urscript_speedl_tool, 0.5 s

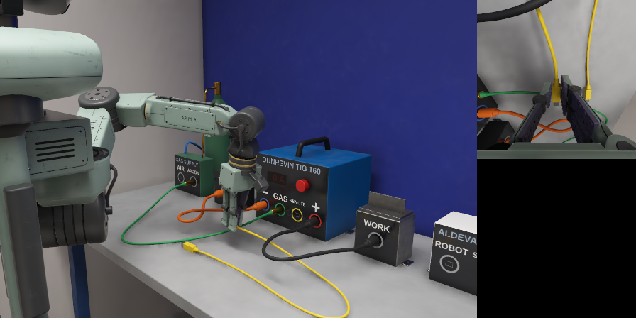R -10 373 968, -12 98 15, -77 0 -64, 15. Base. Camera 450, 0 22 98, 100 0 0

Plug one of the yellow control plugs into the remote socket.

speedl(in_tool([0.011, -0.049, -0.004, 0.13, 0.00, 0.70]), a=5)
rq_move(242)
set_base([0.000, 0.000, 0.000])
